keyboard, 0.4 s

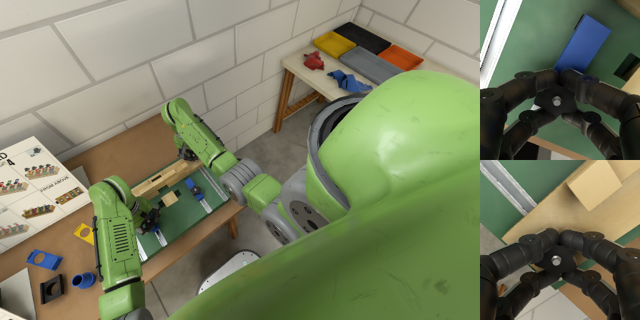R -193 742 453, 0 100 0, -100 0 1, 0, tips 20 -7 143, 18 7 144, -18 8 144, -18 -8 144. L -315 741 184, 1 100 0, 41 0 91, 0, tips 19 7 145, 18 -9 145, -18 -9 145, -18 9 145. Base. Camera 818, 0 86 50, 100 0 0

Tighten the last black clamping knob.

R> d1 e45 thumb 0 4 -2 index 0 -5 -3 middle 0 -5 -3 ring 0 6 -3 L> r1 e35 thumb 0 7 3 index 0 -10 5 middle 0 -10 5 ring 0 10 4
